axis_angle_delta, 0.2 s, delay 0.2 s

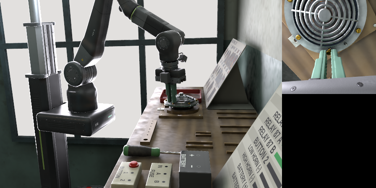R 545 -114 72, 3 8 -100, 96 -29 0, 8. Base. Camera 893 -1253 378, -38 90 -23, 92 38 -4

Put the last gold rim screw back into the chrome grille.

position: -0.1 0.0 -0.2; gripper: 0.0
base: 0.0 0.0 0.0
